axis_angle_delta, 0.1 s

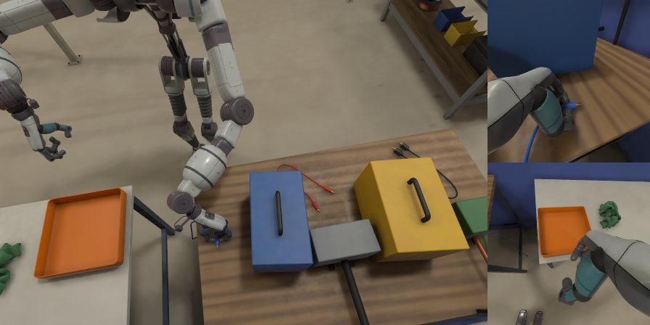R 590 -265 285, -32 34 -88, 89 -22 -41, 30, tips 24 23 134, 24 93 136, 9 54 93. L 834 353 3, 44 11 -89, 23 -97 0, 3, tips 24 -41 133, 27 -71 135, 9 -56 78. Base. Camera 1042 559 1148, -46 -12 -88, -14 99 -6

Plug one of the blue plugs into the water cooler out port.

right position: 0.0 0.0 0.0
left position: 0.0 0.0 0.0; rotation: 0.04 -0.23 -0.97 0.1; gripper: 0.0; thumb: 0.1 -1.0 -0.4; index: 0.2 0.9 -0.4; middle: 0.0 0.0 0.0
